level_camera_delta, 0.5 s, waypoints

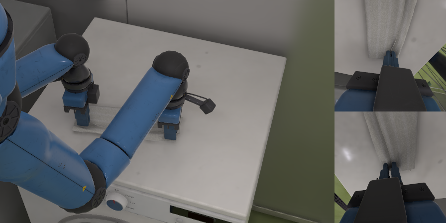R 16 954 815, 1 100 7, 14 -7 99, 11. L -202 949 848, -1 100 0, -14 0 -99, 2. Camera 1820, 0 73 68, 100 -1 0

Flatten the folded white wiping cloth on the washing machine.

R500501497500500500505 L500500500501500500503
